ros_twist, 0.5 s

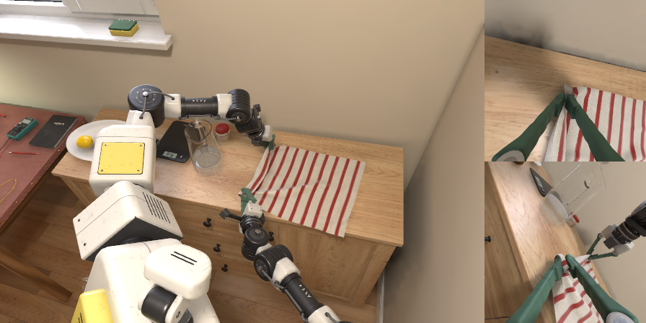R 471 421 57, 32 89 -32, 52 12 85, 1. L 668 581 40, 40 17 -90, 68 -72 16, 2. Camera 238 -212 1038, 23 60 -77, 87 -47 -11

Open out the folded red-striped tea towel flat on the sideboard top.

right_twist: {linear: {x: -0.019, y: 0.018, z: -0.020}, angular: {x: 0.03, y: 0.03, z: 0.01}}
right_gripper: {position: 0.000}
left_twist: {linear: {x: -0.017, y: 0.017, z: -0.016}, angular: {x: 0.00, y: 0.05, z: 0.01}}
left_gripper: {position: 0.000}
